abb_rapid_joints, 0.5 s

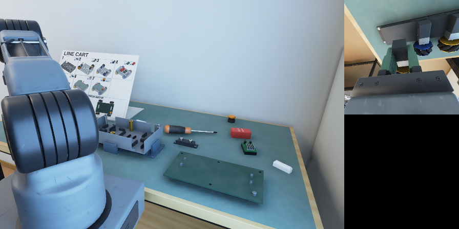R joints -53 62 40 0 78 60, 439 502 108, 0 0 -100, -13 -99 0, 26. Torso joints 511. Base. Camera -190 -256 362, 91 23 -35, 26 -97 3
MoveAbsJ [-52.9,61.7,40.4,0.0,77.9,60.5], vmax, fine, tool0;
g_MoveTo 25.6;
Set_torso [511.2];
Set_base [0.0,0.0,0.0];

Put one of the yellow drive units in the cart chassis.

MoveAbsJ [-48.0,39.9,77.6,0.0,62.7,55.5], vmax, fine, tool0;
g_MoveTo 0.0;
Set_base [0.2,0.0,0.0];
